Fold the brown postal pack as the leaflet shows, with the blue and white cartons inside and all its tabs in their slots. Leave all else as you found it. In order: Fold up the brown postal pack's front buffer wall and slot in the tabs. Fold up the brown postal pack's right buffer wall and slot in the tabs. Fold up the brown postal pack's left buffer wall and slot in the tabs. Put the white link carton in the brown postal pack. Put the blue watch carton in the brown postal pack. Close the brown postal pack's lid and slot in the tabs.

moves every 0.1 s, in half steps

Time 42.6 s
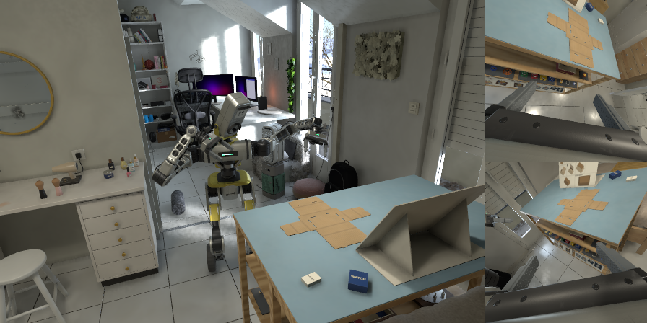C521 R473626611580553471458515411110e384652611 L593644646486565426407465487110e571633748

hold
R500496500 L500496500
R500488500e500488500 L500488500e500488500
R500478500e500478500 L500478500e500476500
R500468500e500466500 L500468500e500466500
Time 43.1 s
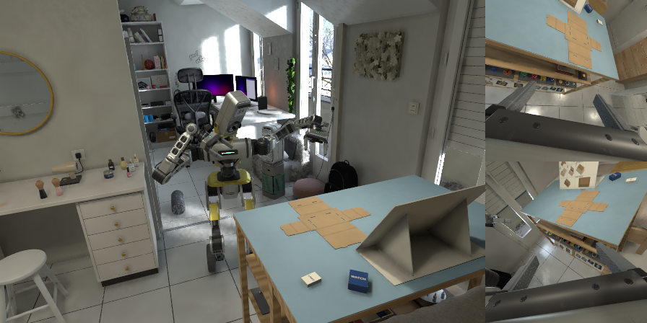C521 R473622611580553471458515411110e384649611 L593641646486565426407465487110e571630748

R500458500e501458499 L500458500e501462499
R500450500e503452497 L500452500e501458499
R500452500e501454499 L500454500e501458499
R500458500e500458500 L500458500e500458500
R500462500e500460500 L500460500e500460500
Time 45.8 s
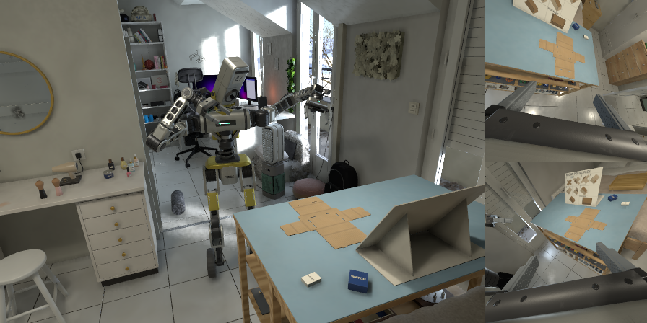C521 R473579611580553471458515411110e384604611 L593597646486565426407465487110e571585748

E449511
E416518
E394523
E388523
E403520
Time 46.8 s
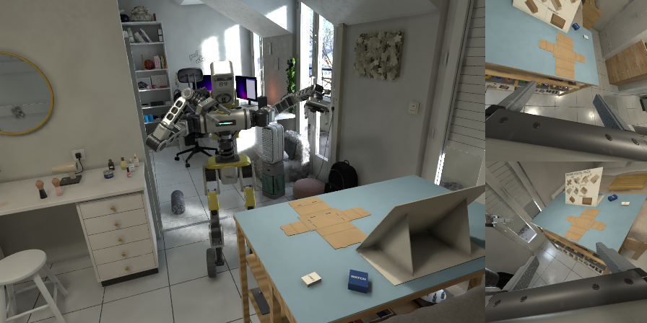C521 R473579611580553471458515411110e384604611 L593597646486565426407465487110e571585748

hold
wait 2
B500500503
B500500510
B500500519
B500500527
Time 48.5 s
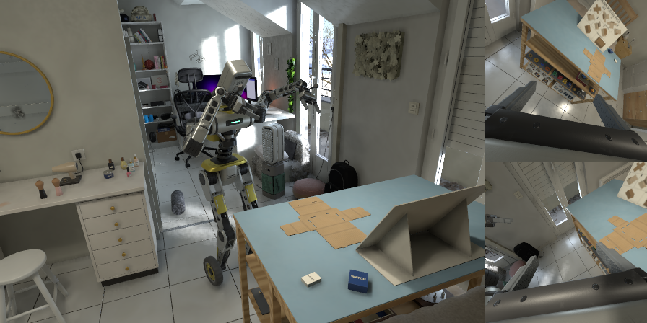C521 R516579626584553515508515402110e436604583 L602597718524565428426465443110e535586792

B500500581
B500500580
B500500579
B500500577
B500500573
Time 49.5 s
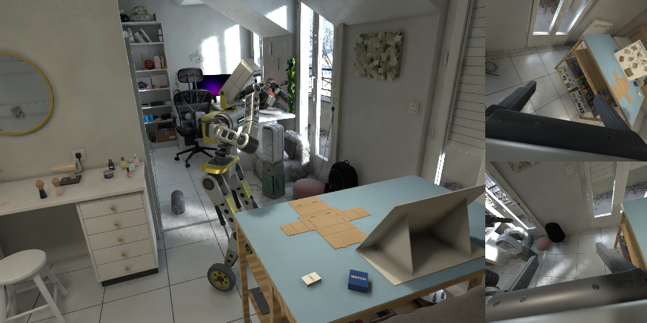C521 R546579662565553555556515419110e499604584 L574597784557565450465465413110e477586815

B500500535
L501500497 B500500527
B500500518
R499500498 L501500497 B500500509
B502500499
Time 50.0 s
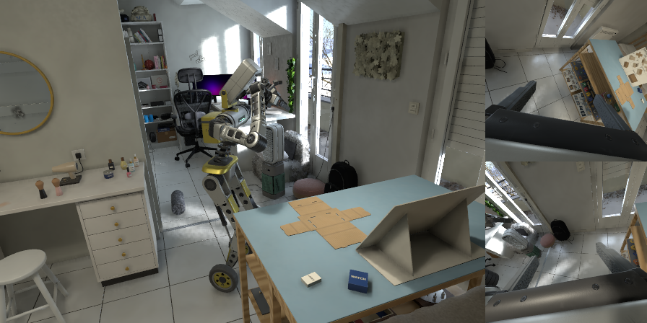C521 R548579667561553559562515423110e509604588 L568597791561565455471465411110e467585815

B506500489
B512500478
B519499467
R501500497 L504500499 B525499456
L503500497 B530499448
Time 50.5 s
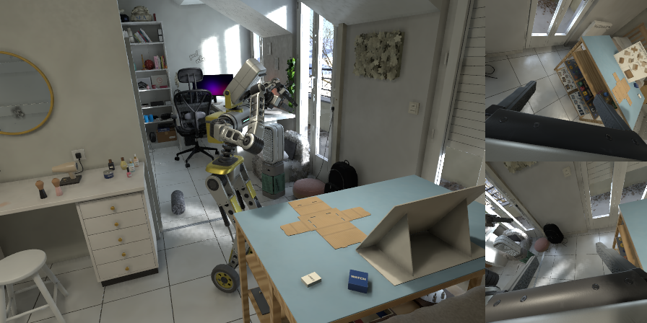C521 R552578654567553552552515416110e505604581 L587597775555565448461465415110e486585812

B535498440
B538498434
L502500496 B541497428
B543497425
R499500498 B544497422
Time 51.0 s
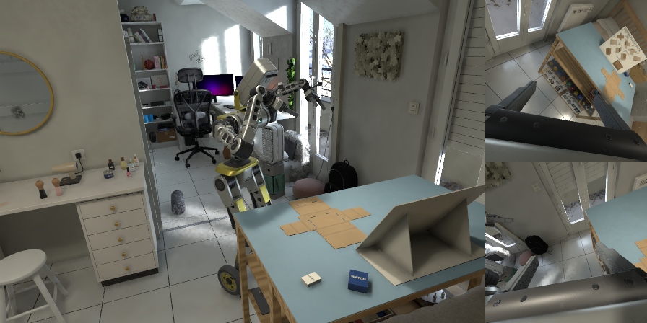C521 R557578623579553532529515405110e493604565 L623597729539566435440465428110e533585793

B544497422
B544497423
B542497426
B540497430
B536497436
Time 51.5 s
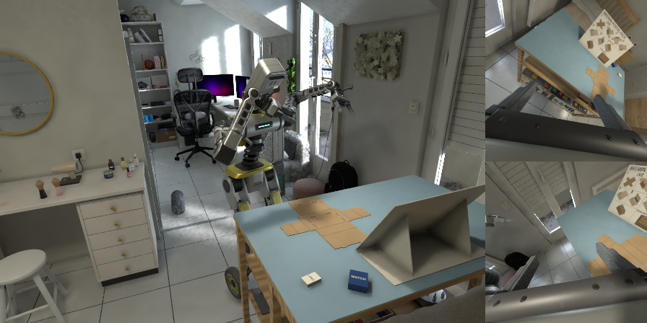C521 R553578589585553509501515401110e475604552 L646597673519566427422465448110e578585759

B532498444
B527499452
R501500503 B522500461
L498500504 B516500471
B510500482
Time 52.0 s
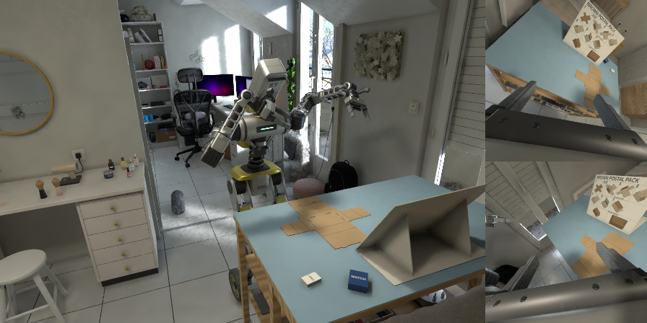C521 R547579572585553496486515402110e462604547 L651597641508566425415465460110e599585734

R501500503 L499498506
hold
hold
hold
hold
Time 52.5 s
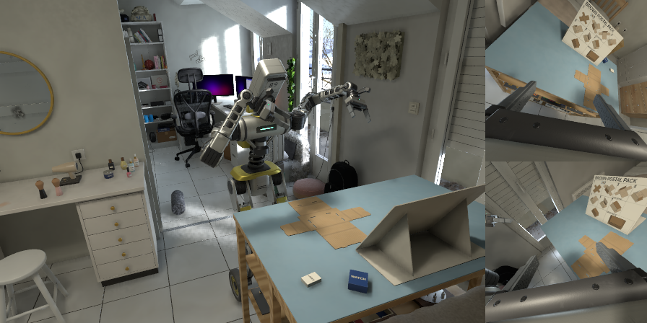C521 R546579572585553496485515402110e462604547 L651597641508565425415465461110e600585732

hold
hold
R513522501500498506460 L519514465500514496460
R525544502500494511460 L538528429502528490460
R535554500499492513460 L544538412502534490460
R530554502499494513468 L537538413502532490470
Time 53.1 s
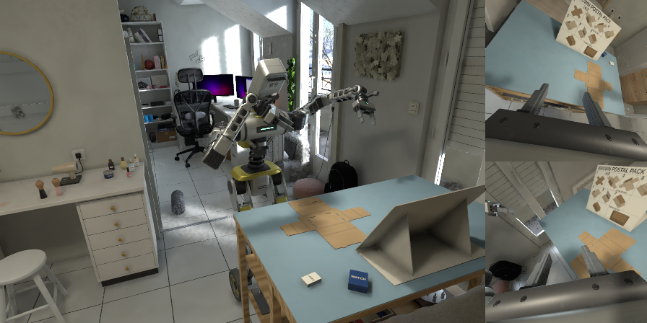C521 R551586572581558498488514402056e464607547 L658602629498566425408470476065e615586724

R526552506499494513500 L525538415502530490500
R524552506499492513500 L519540413502530490500
R524554506497492512500 L512544410502530490500
R524556506497492512500 L506546409502528490500
R520556509499492513500 L499548410502528490500
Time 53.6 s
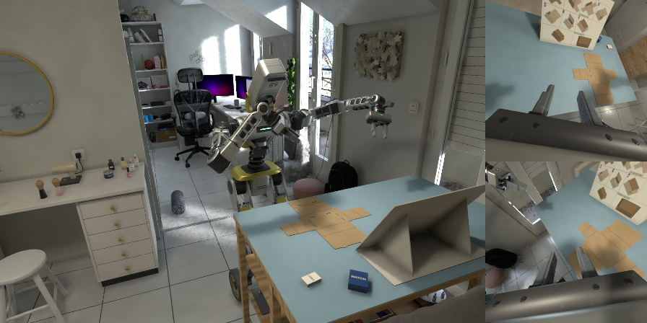C521 R558601574574567503493511401038e469612547 L662613605483569429402478503044e634593703

R519554510499492513500 L492550412504528491500
R518554510497492512500 L485550413504528491500
R515556511497492512500 L477550415503526493500
R512556512497492512500 L470550418503526493500
R512556514498492510500 L467550419501528492500
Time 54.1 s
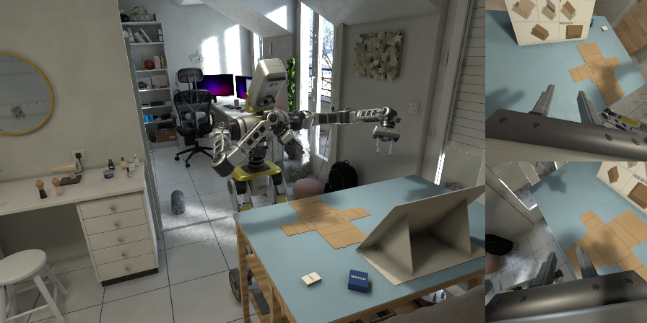C521 R562616577565576506500508400038e473616549 L658627581470573438405485528044e643603678

R510556513498490510500 L462550421502528490500e505524415
R509558515497490512500 L457550423504526491500e500516418
R506558516497492512500 L450548427503526493500e494518422
R505556515497492512500 L444548431503528493500e489522419
R504556517497490512500 L441548434502528490500
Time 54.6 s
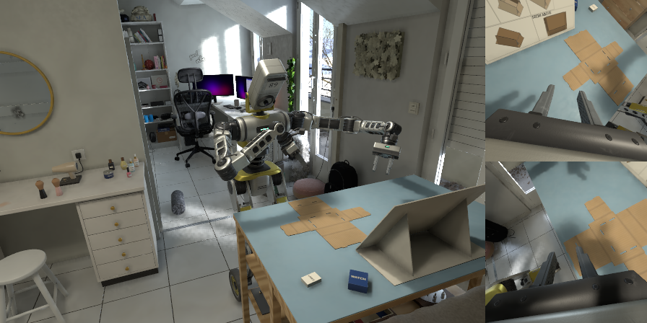C521 R565632581556582509508506400038e476622550 L645641560460577450415490552044e643609655

R501556518496490509500 L437546434502528490500
R499556517496490509500 L432546439501526492500
R497556518497488512500 L429546442503526493500
R497556518497488512500 L427546447504528491500
R495556517498490510500 L423542452501530492500
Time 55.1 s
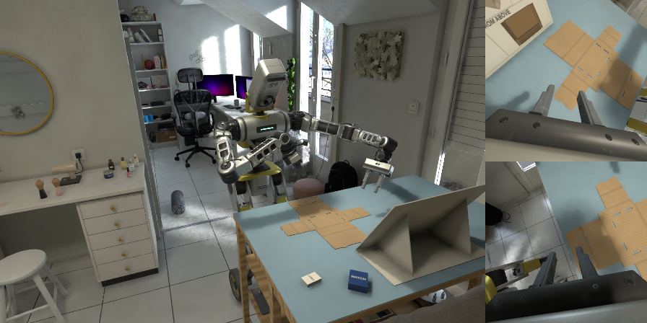C521 R564648586546588512518504402038e478626552 L627654543455582464432495573044e635614634

R494556519496490509500 L419542455501528492500
R491556520496488509500 L416540458501528492500
R489556521498488510500 L414538462500530489500
R488554519496488509500 L412536467500530489500
R487554521495488511500 L411536469501530492500
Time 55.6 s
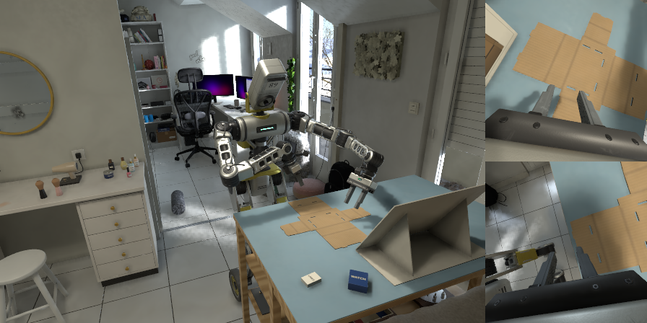C521 R562663591537592514528503404038e479632555 L604665532454586478455499589044e623617616

R488550519496488509500 L417532471501528492500
R491530511 L449520483500516494500
R497510503499498502500 L483506495
hold
hold
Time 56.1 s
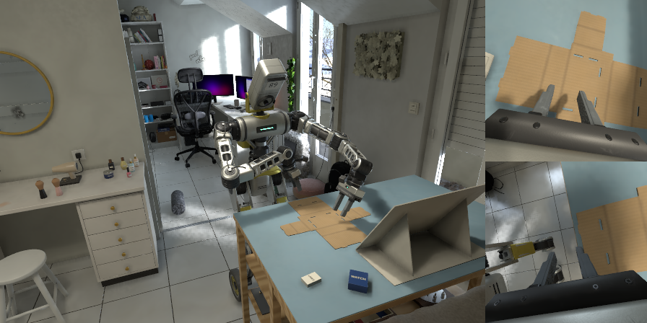C521 R560670594531594514533503406038e479634556 L592669528455588484467500594044e614617609

hold
hold
hold
R502530496 L500540500500502500500
R502558494 L501574498
R502554494 L501566498
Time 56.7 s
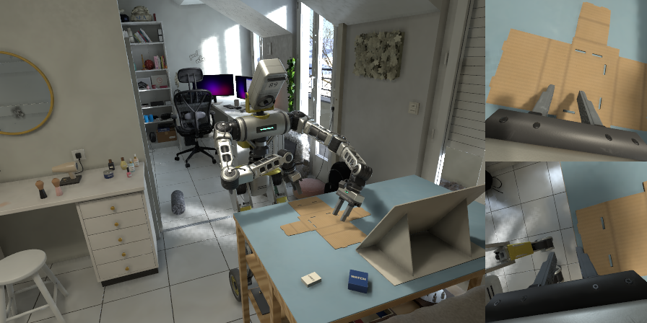C521 R560677593531594514533503406038e478636557 L592677528455588485467500595044e612621608

R501532498 L500534500
R501516498 L502520501
R502510496 L502526501
R503506493 L501528503
R504504491
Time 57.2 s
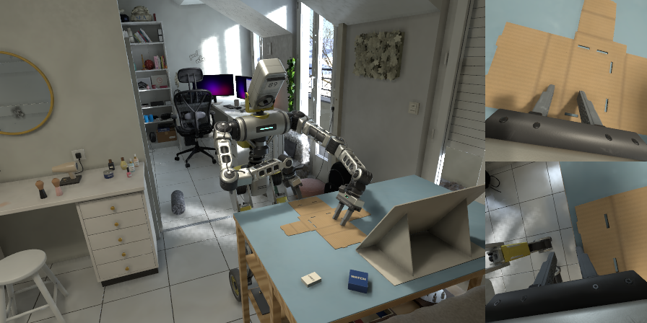C521 R561681593532594514533502406037e477638558 L592680528454587484467500595044e610622607

R505504489
R504500486
R504486486
R505470487
R508458482
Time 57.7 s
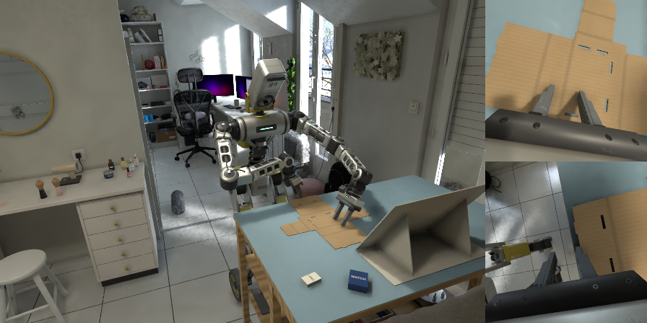C521 R561678592531594514533503406036e478636557 L592680528454587484467500595044e610622607

R509456473
R511458470
R511464468
R514474467494502498500
R515482465493502497500
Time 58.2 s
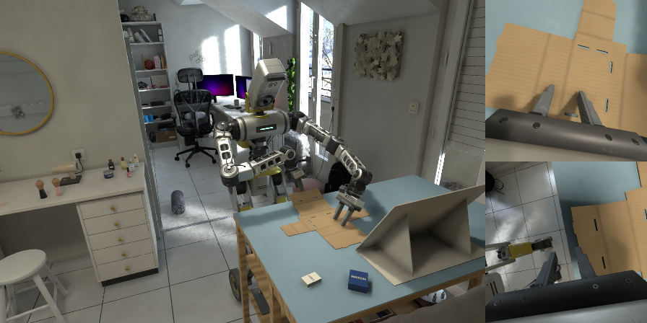C521 R562668588531594514534503406034e479631555 L592680527454587483467501594044e610622607

R514492462493502497500
R514502462493502497500
R513518464487500495500
R512534466480500491500
R511548468481500494500
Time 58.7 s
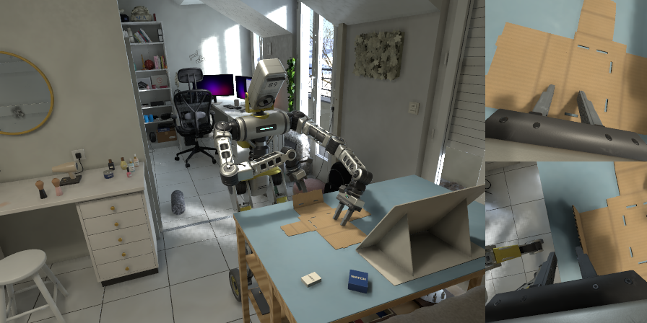C521 R565670580535594505533492406037e479630554 L592680527454587484467501594044e610622607

R510542472484500496500
R507518477488502497500
R507502479492502499500
R509486469490500498500
R513470458486500496500
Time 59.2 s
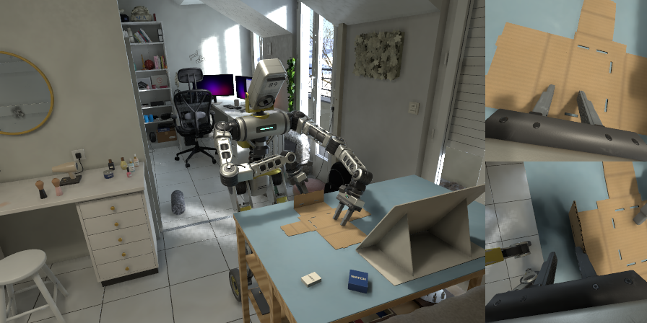C521 R567672575539592494533480408037e478630554 L592680527454587483467501594044e610622607

R516468452484502496500 L500528504
R517474451485502494500
R516480446485502494500
R517488444486500496500
R516496446
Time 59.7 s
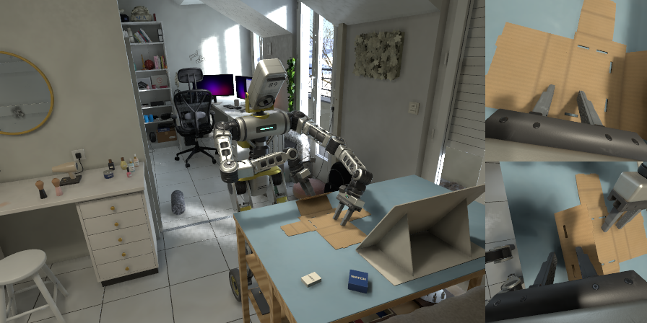C521 R571665563543589482531467411037e479625552 L592680527454587484467501594044e610622607

R515502450498502499500
R514510452504502502500
R514520452511502505500
R513524460523500507500
R510524472532500511500
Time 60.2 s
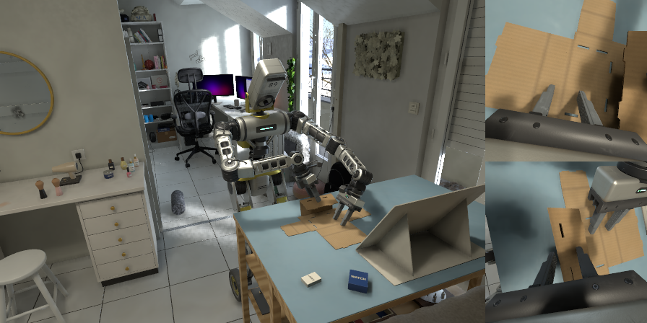C521 R575667552541591488532474409038e481624552 L592680527454587484467500594044e610622607

R507518483530500511500
R505512489525500508500
R504512491521500507500
R503512493519500506497
R502508496513500505509
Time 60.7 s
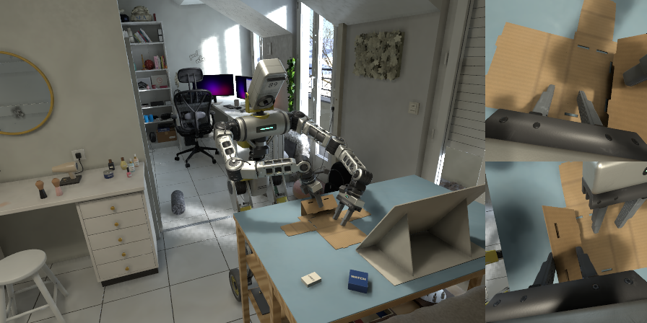C521 R576669549534594509533498406037e486624553 L592680527454587484467500594044e610622607

hold
hold
hold
hold
R502516494502500501490
R503528493502500501490
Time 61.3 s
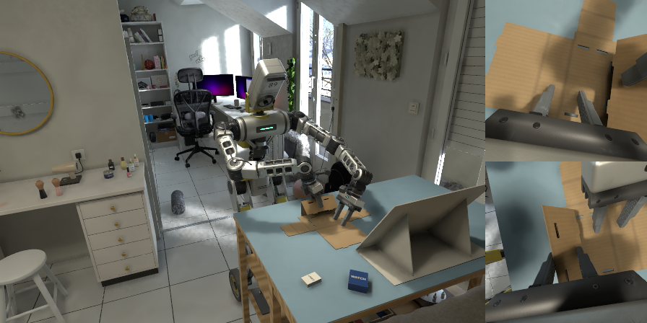C521 R576670549533594511533500406030e487624553 L592680527454587484467500594044e610622607

R502534494
R503534493
R505528489500500500500
R504524486
R504518484500500500503
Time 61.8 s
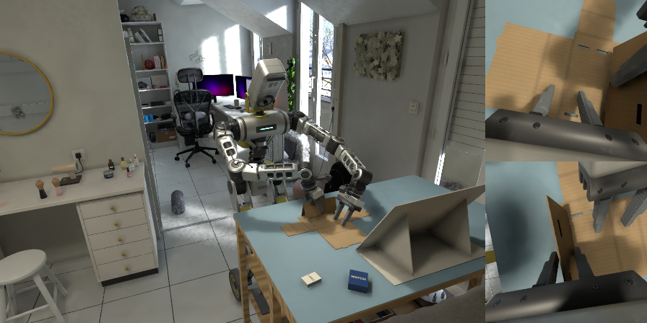C521 R576676547532594512533501406031e488626554 L592680527454587484467501594044e610622607

R504516484498500499497
hold
R503510488497502501500
hold
hold
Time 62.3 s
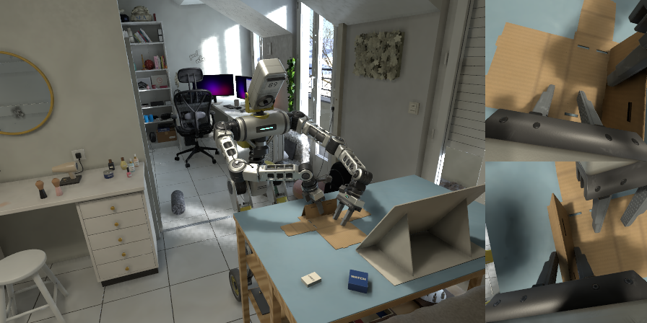C521 R577676547532594513534501406031e489626555 L592680527454587483467501594044e610622607

R503510488498502499509
hold
hold
R504510491496500498506
hold
hold
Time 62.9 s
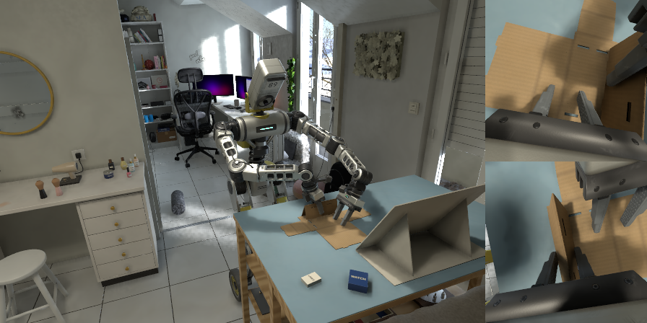C521 R577676547532594513534501406032e489626555 L592680527454587484467501594044e610622607

R503510493498502499490
R502510496
R502510494498502499490
R502510494498500499490
R502510494498500499490
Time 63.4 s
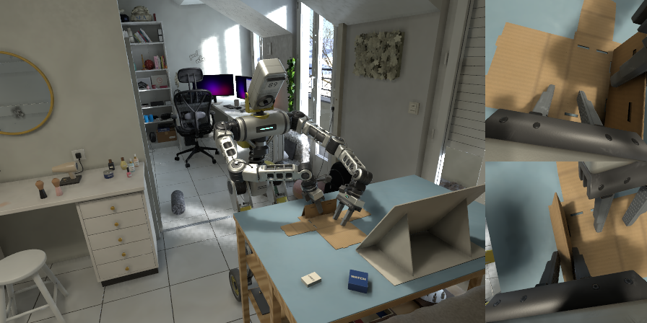C521 R576677548532594513533501406024e488626555 L592680527454587484467501594044e610622607

R502510494498500499490
R502510496498500499490
hold
R503512493
R504516486
hold
R504516486
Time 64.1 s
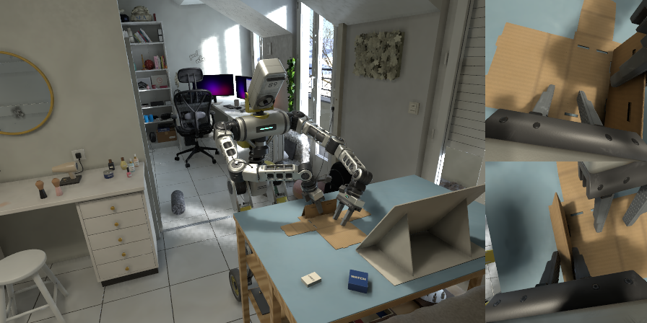C521 R576677547532594513534502406024e488626555 L592680527454587483467501594044e609622607

hold
hold
R504472486496502500515
R504430486496502500512
R506408492496508498500
R500428494498518499500
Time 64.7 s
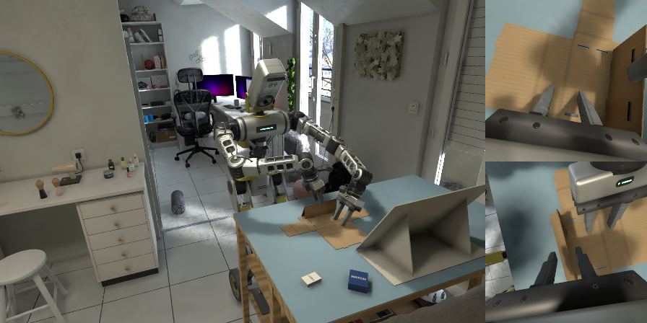C521 R577663546533594509529500404036e488621553 L592680527454587484467501594044e610622607

R492452488500528500500
R481474479500534500500
R469492472500534500500
R462500467500534500500e463508495
R460504466500536500500
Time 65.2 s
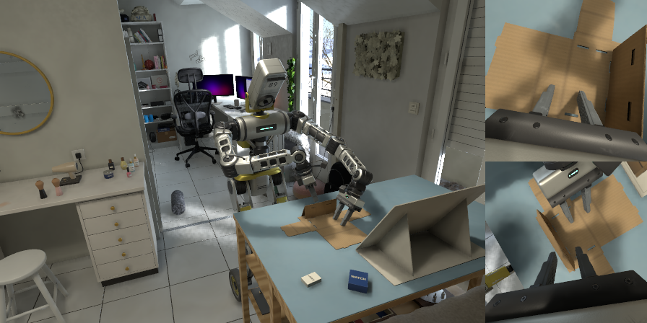C521 R569657539534594498497499400036e481618550 L592680527454587484467500594044e610622607

R458506465500536500500
R456508464499534502500
R456506464501534503500
R458506465502536501500
R456506464500536500500
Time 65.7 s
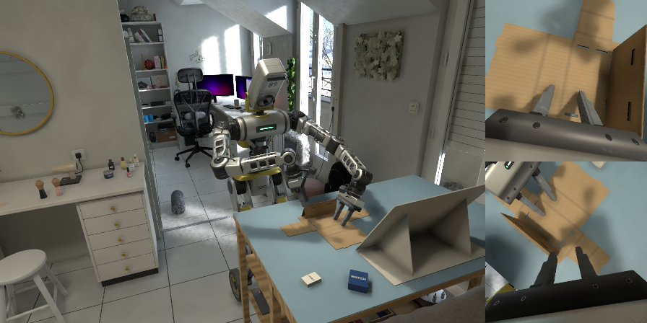C521 R557658530531594487464499407036e471619549 L592680527454587484467500594044e609621607

R456506464499534502500
R456506464499534502500
R458510465499536502500
R458514467500536500500
R458518467500534500500
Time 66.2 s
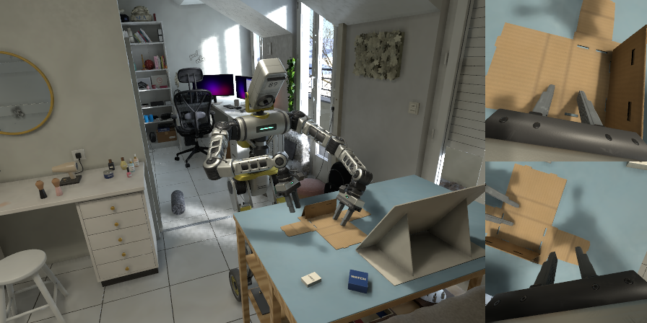C521 R545660521525594477435498424036e463620550 L592680527454587484467500594044e609621607

R458520467499534502500
R459520468499536502500
R459522468499536502500
R459522469500536500500
R457522469500536500500
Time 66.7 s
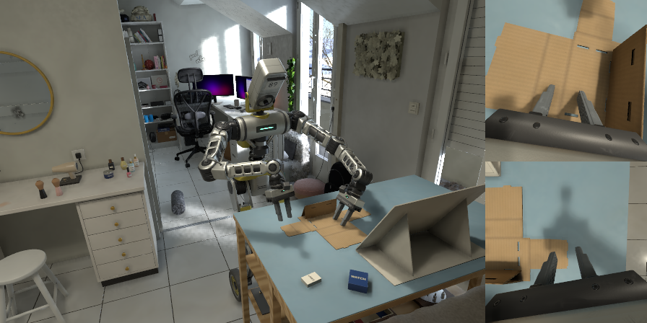C521 R533665513515594469413498450036e457622551 L592680527454587484467500594044e609621607

R458522467499534502500
R460522470499532502500
R475514481500520500500
hold
hold
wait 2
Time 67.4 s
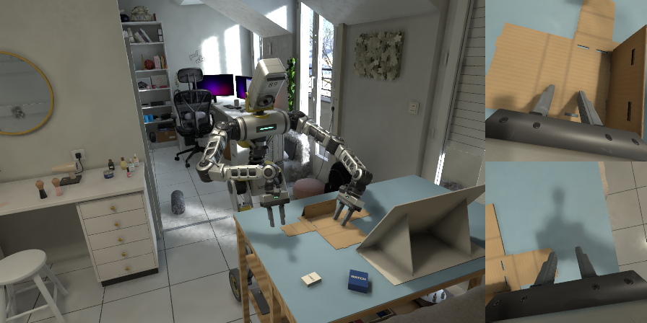C521 R526668508509594467406497467036e455623552 L592680527454587484467500594044e609621607

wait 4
R503506497
R504506495
hold
hold
hold
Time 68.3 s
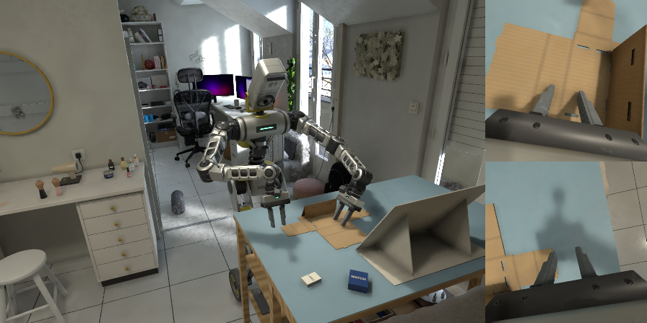C521 R527669508509594467406497467036e455623552 L592680527454587484467500594044e609621607

R506538496
R509572495
R506566496
R503536497
R503518499
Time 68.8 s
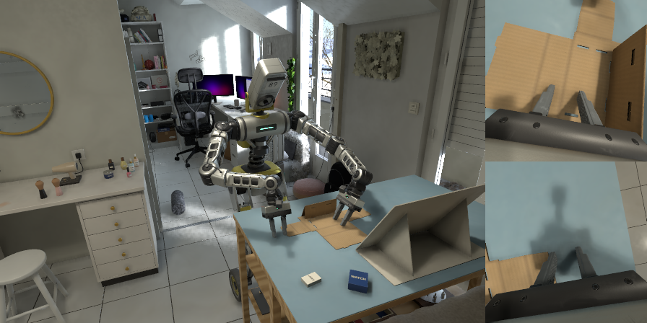C521 R528681507509594467406497467036e457628553 L592680527454587484467501594044e609621607

R503510499
R504506500
R508506501
R510506502
R510504502
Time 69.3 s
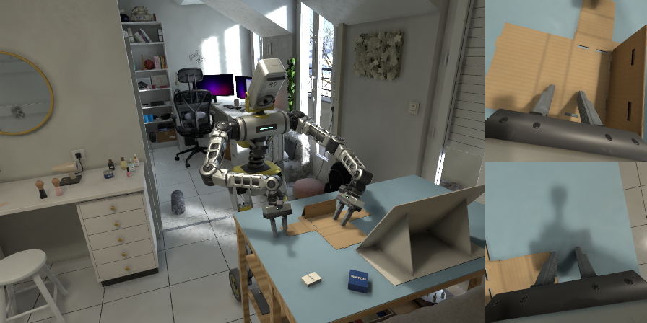C521 R529681508509594467406497467035e458628553 L592680527454587484467501594044e609621607

R506492500
R508480501
R513470501
R514466502
R520468504
